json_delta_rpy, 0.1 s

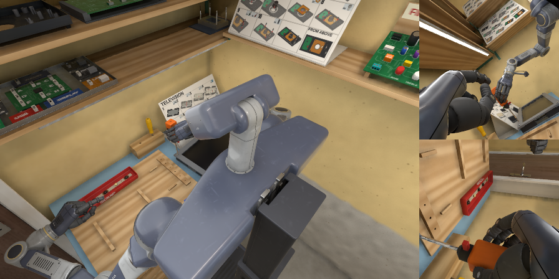R 536 -162 1020, 76 8 -64, -11 99 -1, 36, tips 17 21 124, 22 72 125, 5 72 126, -13 71 121, -28 85 110. L 430 303 1041, 2 -84 -55, -1 55 -84, 0, tips 32 -78 95, 29 -110 121, 6 -40 64, -10 -38 59, -22 -38 54. Base. Camera -154 294 1828, 49 -49 -72, -72 -70 -1

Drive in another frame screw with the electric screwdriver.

{"right": {"position": {"x": 1.8, "y": -14.3, "z": 3.6}, "rotation": {"roll": 0.0, "pitch": -0.6, "yaw": -3.3}, "grip": 0.21}}
